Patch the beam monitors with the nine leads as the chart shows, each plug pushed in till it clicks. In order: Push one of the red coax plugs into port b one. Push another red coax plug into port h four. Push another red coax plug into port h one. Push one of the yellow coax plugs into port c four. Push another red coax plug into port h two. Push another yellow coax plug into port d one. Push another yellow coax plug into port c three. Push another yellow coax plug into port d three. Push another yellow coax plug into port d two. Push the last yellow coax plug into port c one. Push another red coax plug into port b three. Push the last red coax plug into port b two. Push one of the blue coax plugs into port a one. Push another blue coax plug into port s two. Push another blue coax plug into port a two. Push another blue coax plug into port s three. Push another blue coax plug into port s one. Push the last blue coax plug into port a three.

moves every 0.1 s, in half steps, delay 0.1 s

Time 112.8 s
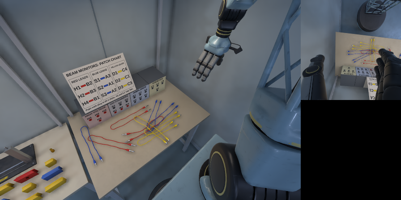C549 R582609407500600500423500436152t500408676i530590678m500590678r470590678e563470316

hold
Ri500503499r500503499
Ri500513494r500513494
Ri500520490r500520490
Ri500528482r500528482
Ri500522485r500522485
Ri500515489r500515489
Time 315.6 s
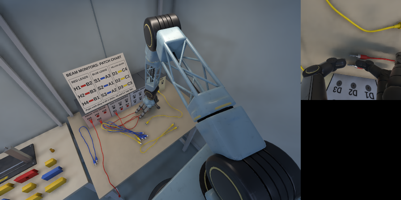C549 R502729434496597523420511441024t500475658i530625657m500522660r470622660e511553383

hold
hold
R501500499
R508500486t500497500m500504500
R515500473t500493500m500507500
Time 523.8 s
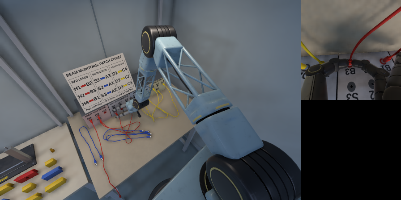C549 R455727433455578544421487441006t500482657i530625656m500512660r470628654e509562385

Rr500505495
R499500501500500500500
R499498499500502500500i500501500r500501499
R497500500500502500500
hold
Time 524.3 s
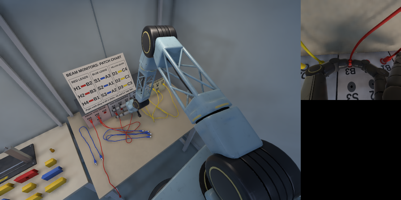C549 R455727433455578544420487441006t500482657i530626656m500512660r470632650e509562384

hold
hold
R499498499500502500500t500502500i500499501m500488492r500496504
Rt500498501m500507500r500495506
R499498499t500497501m500509500r500493507
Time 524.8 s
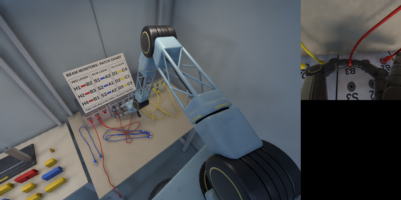C549 R455727433455577545420487441009t500481658i530625657m500512659r470630652e509562384

Rt500497500m500511500r500492507
R500500500m500505501r500494506
R501500499m500501500
R513492487m500498500r500495504
R525476469t500501500r500496503
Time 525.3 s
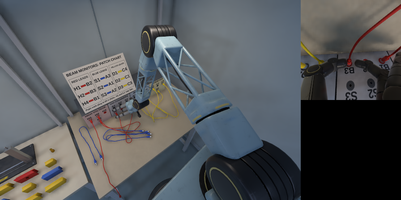C549 R456726431455577545420487441018t500478658i530625657m500519660r470622659e509561384

R537442449499498499500
R539410438500488497500r500503498e531402483
R525392432500464492500r500504497e555386481
R508398424500440486500e565390480
R491428410504424482500e548418480
